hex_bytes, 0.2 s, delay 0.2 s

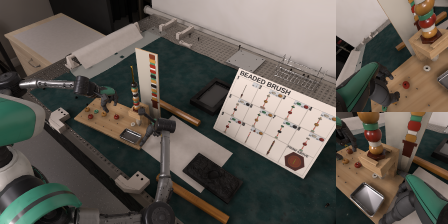R -105 878 703, -54 84 -4, 25 21 95, 90, tips 15 -12 123, 25 141 100, 6 43 74, -10 40 66, -21 39 59. L -272 820 827, 0 100 0, -56 0 -83, 23, tips 15 -21 124, 15 -73 125, 6 -44 75, -10 -41 66, -22 -39 60. Base. Camera 1706, 0 72 70, 100 1 0

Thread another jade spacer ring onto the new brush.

7E37D27FB80080080012A800800800800800800800800800800800800800800800800800800800800800C2C800800800800800800800800800800800800800800800800800800
